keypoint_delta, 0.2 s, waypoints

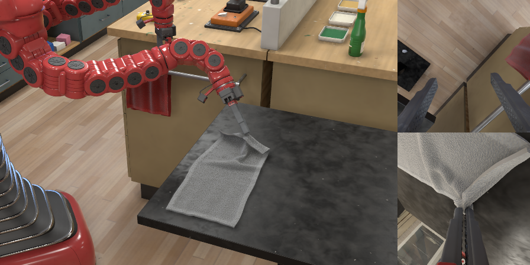R 145 886 1510, 42 71 -56, 28 49 83, 3. L -124 811 1865, 0 100 0, -38 0 92, 80. Camera 1702, 0 51 86, 100 0 0

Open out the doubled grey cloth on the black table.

R521546553486469466486483467 L501500500499501501499501501
